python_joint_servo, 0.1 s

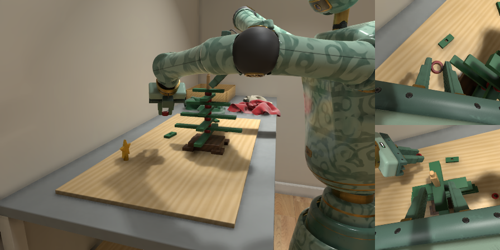R joints 135 11 -100 119 -139 112 80, 478 -19 238, 66 -13 -74, -19 -98 1, 40. L joints 111 24 -105 76 -71 50 -49, 642 7 145, 20 -65 -74, -96 -27 -2, 23. Torso joints 227. Base. Camera 467 888 341, 11 -96 -26, -99 -11 0
right.servo_j([2.348, 0.185, -1.740, 2.073, -2.425, 1.963, 1.404])
right.gripper.move(0.040)
left.servo_j([1.940, 0.418, -1.826, 1.326, -1.231, 0.871, -0.857])
left.gripper.move(0.023)
torso.move(0.227)
base.move(0.000, 0.000, 0.000)

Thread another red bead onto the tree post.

right.servo_j([2.371, 0.244, -1.696, 2.152, -2.398, 1.945, 1.362])
left.servo_j([2.050, 0.474, -1.855, 1.428, -1.271, 0.858, -0.665])
left.gripper.move(0.000)
